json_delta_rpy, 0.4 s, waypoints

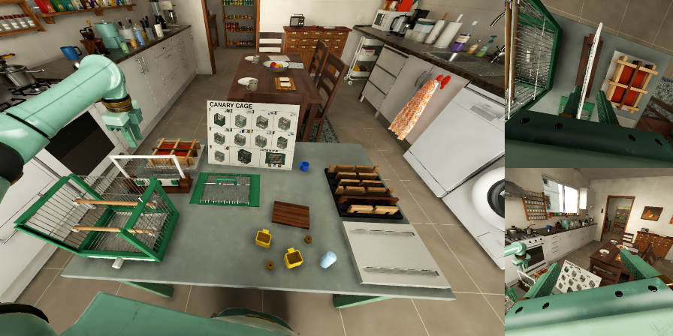R 467 -188 680, 81 59 -7, 58 -75 32, 110. L 527 491 259, -2 13 -99, 98 18 1, 29. Base. Head 10 47. Camera 138 14 614, 68 12 -73, 17 -98 0

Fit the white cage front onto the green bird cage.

{"right": {"position": {"x": -0.1, "y": 0.1, "z": 0.0}, "rotation": {"roll": 0.0, "pitch": 0.1, "yaw": 0.0}}, "left": {"position": {"x": -1.0, "y": 1.3, "z": -6.4}, "rotation": {"roll": -0.1, "pitch": 0.0, "yaw": 0.0}}}
